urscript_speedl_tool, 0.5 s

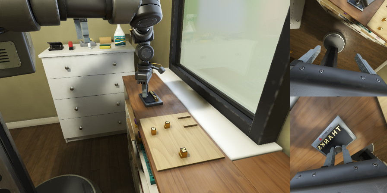R -5 380 781, 0 100 0, -22 0 -98, 23. L -248 101 721, 0 100 0, 50 0 -87, 110. Camera 424, -1 45 89, 100 2 0

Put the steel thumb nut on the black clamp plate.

speedl(in_tool([-0.001, 0.000, 0.003, 0.00, 0.00, 0.00]), a=5) # right
rq_move(223) # right
speedl(in_tool([0.000, 0.000, 0.000, 0.00, 0.00, 0.00]), a=5) # left
rq_move(0) # left
